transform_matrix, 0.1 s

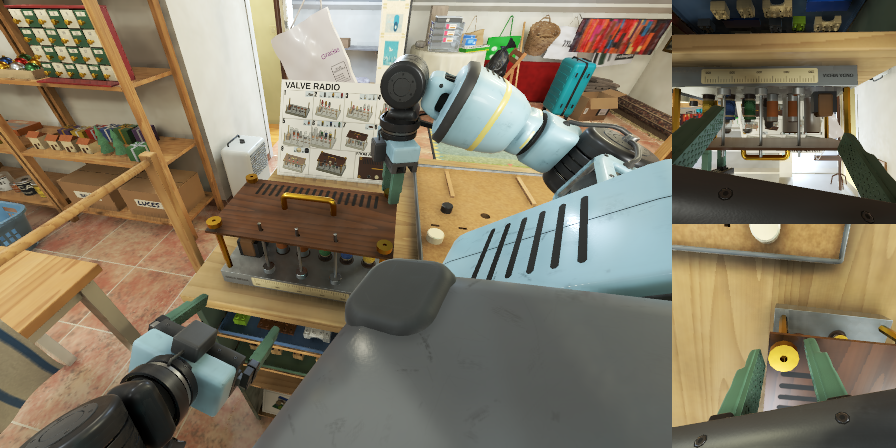R 348 -534 1006, -1 0 -100, -68 74 1, 39. L 411 -170 954, 33 -83 -45, 94 26 20, 110. Base. Head -55 40. Camera 160 -70 1327, 44 -63 -64, -82 -57 0
right matrix: -0.736 -0.676 -0.010 0.348 -0.676 0.736 -0.001 -0.534 0.008 0.006 -1.000 1.006; gripper: 0.039
left matrix: 0.050 0.943 0.328 0.411 0.494 0.262 -0.829 -0.170 -0.868 0.204 -0.453 0.954; gripper: 0.110
base: 0.000 0.000 0.000
head: -0.960 0.697

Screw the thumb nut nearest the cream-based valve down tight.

right matrix: -0.737 -0.676 -0.010 0.349 -0.676 0.737 -0.001 -0.535 0.008 0.006 -1.000 1.006; gripper: 0.036
head: -0.958 0.697
